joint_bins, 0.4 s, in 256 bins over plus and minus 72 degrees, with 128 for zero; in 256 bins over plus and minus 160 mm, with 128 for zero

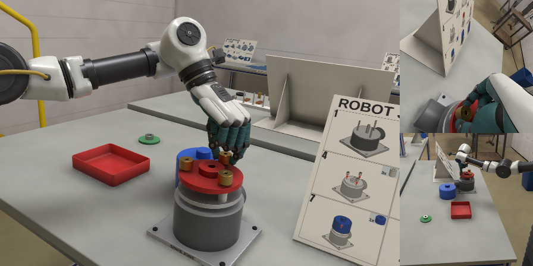R joints 67 29 35 -20 -84 63, 565 -619 150, 1 1 -100, 3 -100 -1, 8, tips 15 31 124, 16 65 125, 7 43 69, -10 40 61, -21 39 55. Torso joints 335. Base. Camera 79 -900 387, 77 54 -33, 60 -80 8

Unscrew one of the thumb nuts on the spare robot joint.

107 139 164 163 133 84 0 128 128 128 128 128 128 128 128 125 128 129 126 128 129 126 128 128 128 128
